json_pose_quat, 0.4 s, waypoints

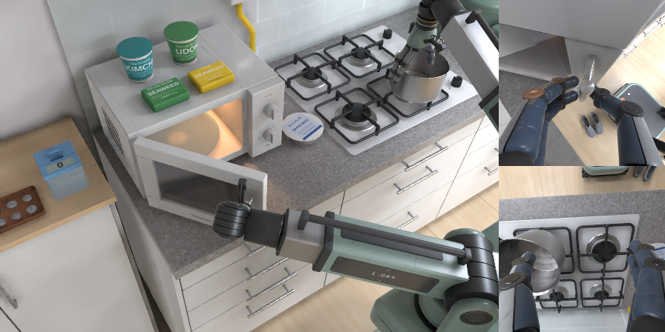R 621 -253 1149, 0 0 -100, 0 100 0, 126, tips 0 -75 146, 12 74 147, -12 74 147. L 471 418 1083, 47 -43 -77, -68 -73 0, 9, tips 0 14 146, 12 -12 147, -12 -12 146. Camera -131 779 2041, 57 -35 -74, -53 -85 -1
{"right": {"position": [0.621, -0.253, 1.149], "rotation": [0.000, 0.000, 1.000, 0.000], "gripper": 0.126, "thumb": [0.000, -0.075, 0.146], "index": [0.012, 0.074, 0.147], "middle": [-0.012, 0.074, 0.147]}, "left": {"position": [0.471, 0.418, 1.083], "rotation": [0.121, 0.877, -0.344, 0.313], "gripper": 0.009, "thumb": [0.000, 0.014, 0.146], "index": [0.012, -0.012, 0.147], "middle": [-0.012, -0.012, 0.146]}}

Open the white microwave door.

{"right": {"position": [0.621, -0.253, 1.148]}, "left": {"position": [0.435, 0.524, 1.084], "rotation": [0.142, 0.853, -0.409, 0.292], "gripper": 0.007, "thumb": [0.000, 0.013, 0.146]}}
